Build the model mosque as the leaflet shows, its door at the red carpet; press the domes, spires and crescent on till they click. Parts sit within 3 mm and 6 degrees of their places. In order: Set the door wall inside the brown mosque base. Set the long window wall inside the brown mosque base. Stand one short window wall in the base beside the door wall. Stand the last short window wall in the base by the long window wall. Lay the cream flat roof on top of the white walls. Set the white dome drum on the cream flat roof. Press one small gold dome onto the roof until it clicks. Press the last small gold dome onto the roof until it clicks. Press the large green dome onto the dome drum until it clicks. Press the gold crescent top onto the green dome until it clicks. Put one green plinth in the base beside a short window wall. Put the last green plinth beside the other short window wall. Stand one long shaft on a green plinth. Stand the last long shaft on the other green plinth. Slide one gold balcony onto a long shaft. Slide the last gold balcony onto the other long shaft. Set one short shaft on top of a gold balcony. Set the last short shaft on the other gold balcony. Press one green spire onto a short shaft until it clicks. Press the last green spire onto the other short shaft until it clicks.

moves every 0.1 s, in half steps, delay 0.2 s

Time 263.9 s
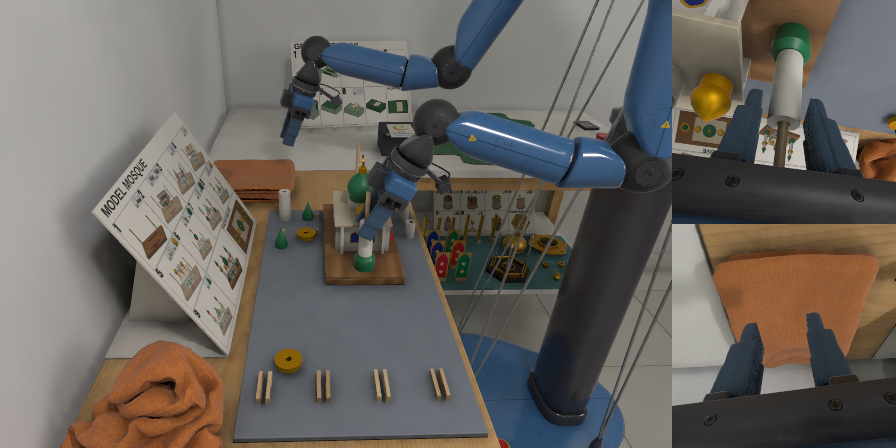C530 R470619546467594493521500402040e569568537 L514621439453588498503500400038e619577421

hold
R500502481499498502503 L500480500
R500506456499496504500 L500458500
R502508427500492506500 L500436500
R505510405500490506500 L498424499500502500500
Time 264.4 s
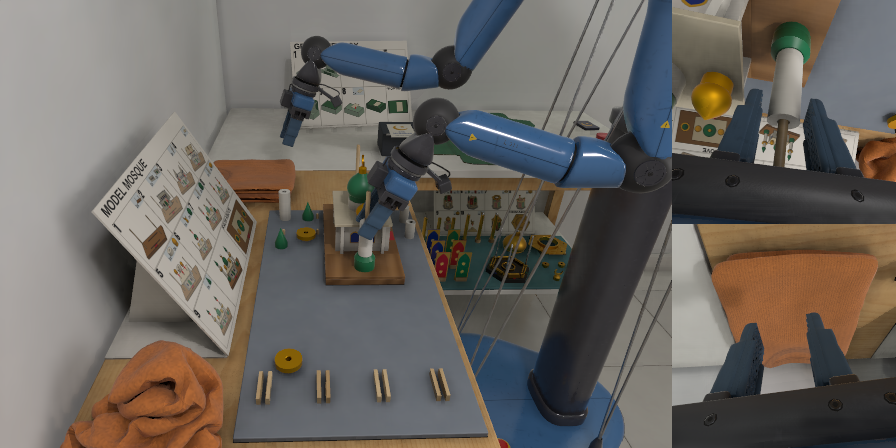C530 R470620543466594492522500402040e570569536 L514618439453588498503500400038e619577421

R504510394497490508500 L492436504500508500500
R504512394497490508500 L485460506500516500500
R502512395497490508500 L478486509500526500500
R502512395496490507500 L473504512500532500500
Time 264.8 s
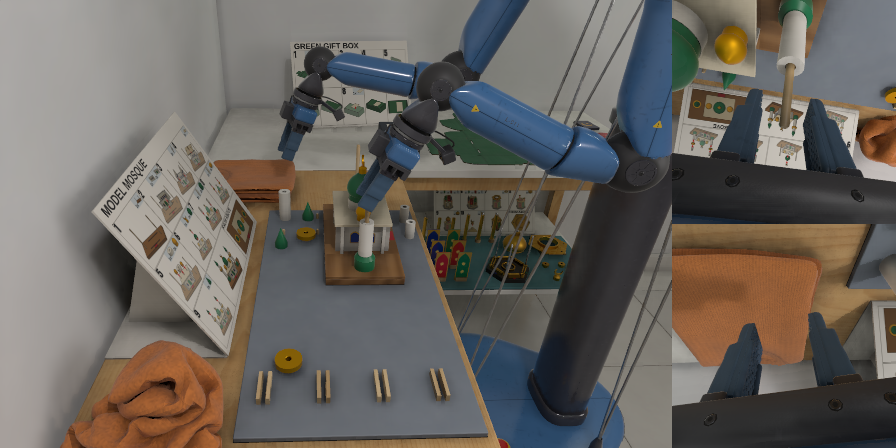C530 R470622519462592489530501405043e574571530 L513603440453588502497500400038e614577423

R503510404496490507500 L472512514500534500500
R502506418497492508500 L472512514500536500500
R503504442498494506500 L474512514500536500500
R503504465 L474512514499534502500
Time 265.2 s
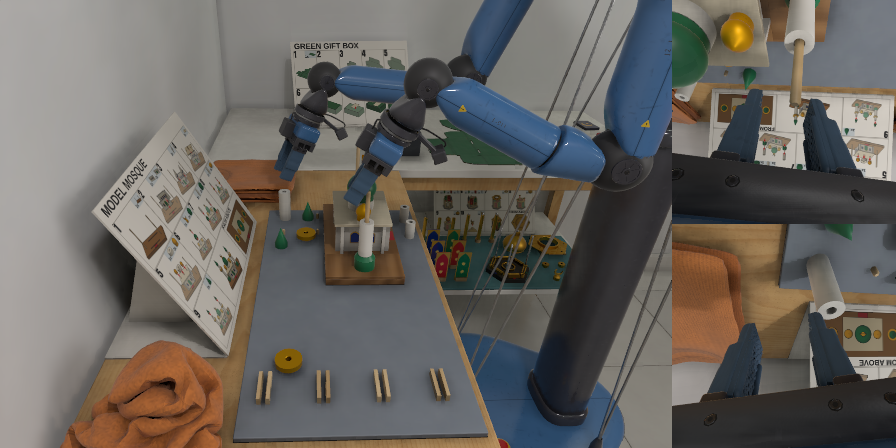C530 R471625498458589484536501407043e575571524 L506605443455588514471500404038e609577424

R501502484 L475512513499534502500
L475512511500536500500
L477512507500536500500
L478514501500534500500
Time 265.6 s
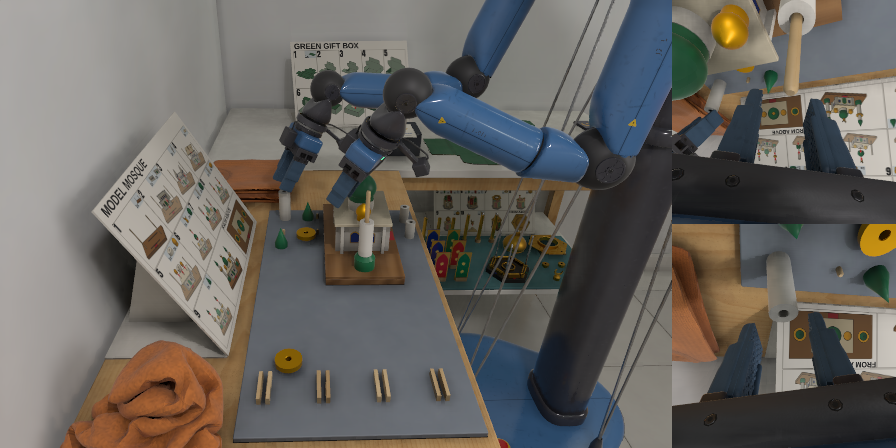C530 R471625493457589483537501407043e575571523 L501608446460588525446499416038e601577424

L480512496500534500500
L481512494500534500500
L482512490500536500500
L483512488500536500500
